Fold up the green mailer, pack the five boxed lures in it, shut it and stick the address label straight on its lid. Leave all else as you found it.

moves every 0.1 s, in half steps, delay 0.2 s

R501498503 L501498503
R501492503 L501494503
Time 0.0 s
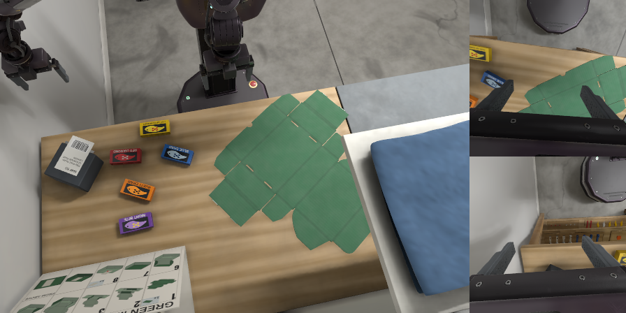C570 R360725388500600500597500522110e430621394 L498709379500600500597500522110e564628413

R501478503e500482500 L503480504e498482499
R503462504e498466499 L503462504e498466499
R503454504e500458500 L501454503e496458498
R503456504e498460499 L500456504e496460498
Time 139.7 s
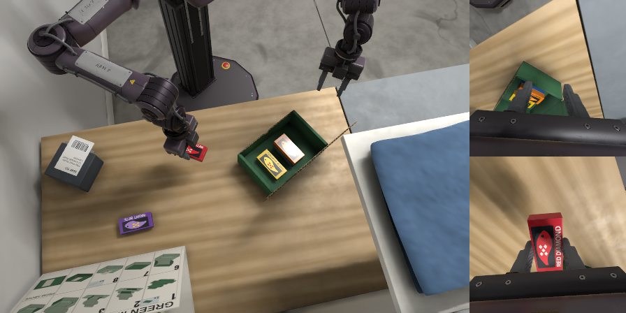C570 R471738338513599495537500593044e398666376 L574724379489596473594501466051e586646473

R525498503500506500500e523502480
R526498501500506500500e524502483
R526498501500506500500e524500483
R523498502500506500500e521498483
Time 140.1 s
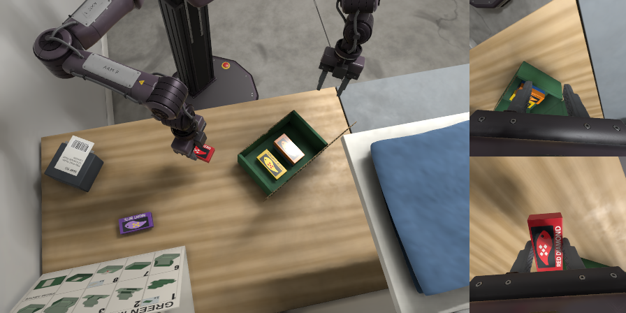C570 R477738338512599494541500591044e402666373 L574723379489596473594501466051e586646473

R523498502500506500500
R530498501498506499500
R567498499498516499500
R606500495500524500500e600488452 Le496502494
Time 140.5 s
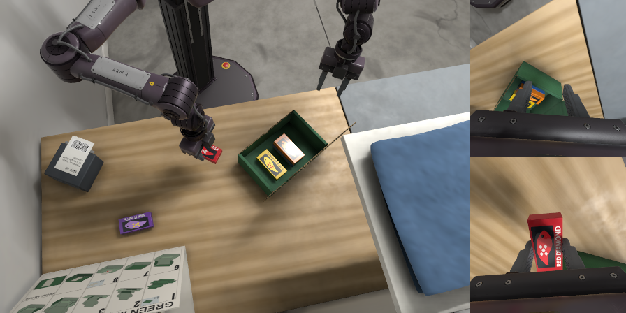C570 R483738337512599494546500589044e407666370 L574724379489596473594501466051e586646473

R627500494500528500500e622466454 Le496502494
R630496493500530500500e629456466
R623496497500528500500e633448481
R619498497498528499500e637446496
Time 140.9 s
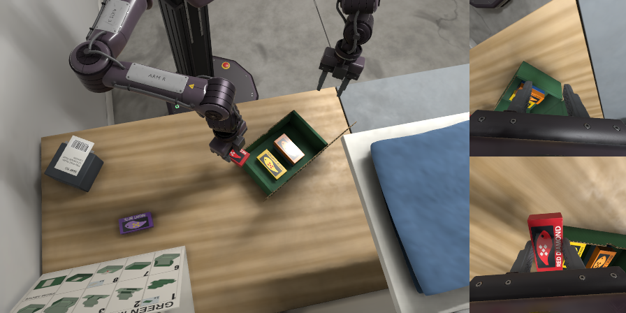C570 R509738335510599492563500578044e431660361 L574724379489596473594501466051e586646473

R599510496498524499500e619470506
R576528499498518499500e596504508
R542556500498510499500e562526505
R513574500
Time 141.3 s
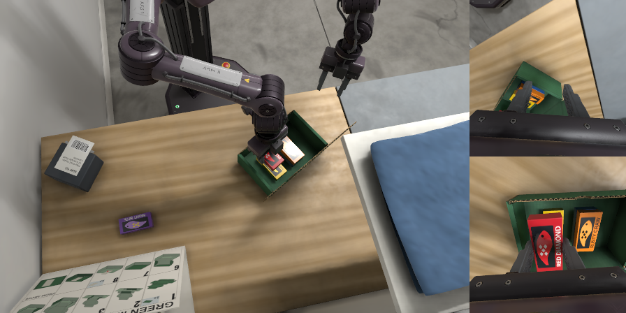C570 R531741334508599490576501565044e456654361 L574723379489596473594501466051e586646473

R499568502
R496548503
R498522504
hold
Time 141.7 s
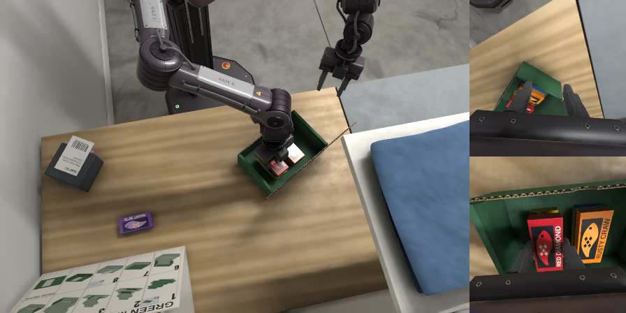C570 R533755333508599489577500564044e460660361 L574724379489596473594501466051e586646473

hold
R498498504
hold
hold
R498498504500500500526 L504498515
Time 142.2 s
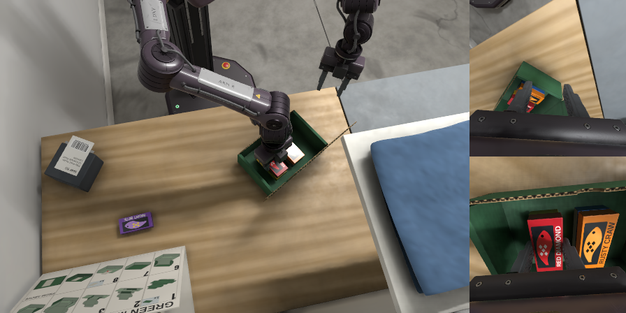C570 R533756334509599489577500564044e460661361 L574724379489596473594501466051e586646473

R498496504 L509498533
R501480503 L517498561
R501458503 L524498585
R496426505500498500500 L531498603
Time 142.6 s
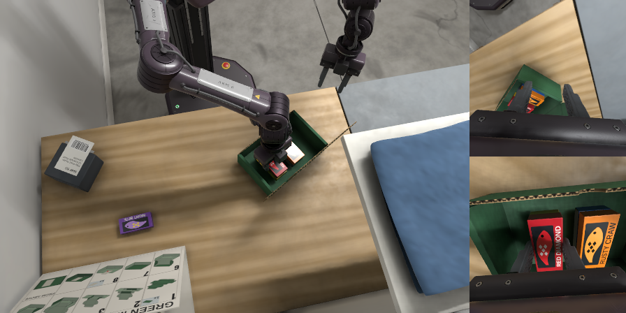C570 R533755333509599489577500564044e460660361 L576724386489596473594501466051e590646479

R483406503500496500500 L533500611
R450428498499484497500e444466497 L531500603e524502593
R412466494499470497500e409482496 L524498589500500500500
R387488491500464496500e384498502 L513498561
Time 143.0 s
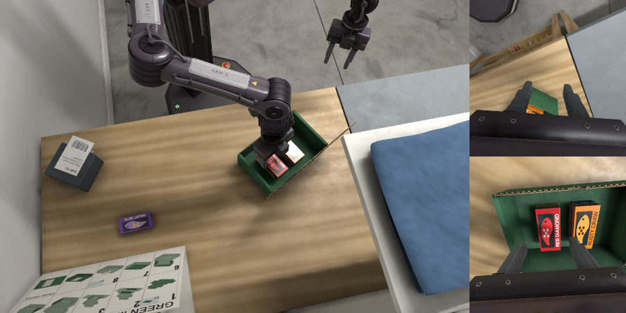C570 R529738333510599489573500568070e451653361 L584724409489596472594501466051e598647502

R378498491500460496500e379508511 L507498537
R377502493500460496500 L503498517
R381500494498460495500
R383500495498460495500
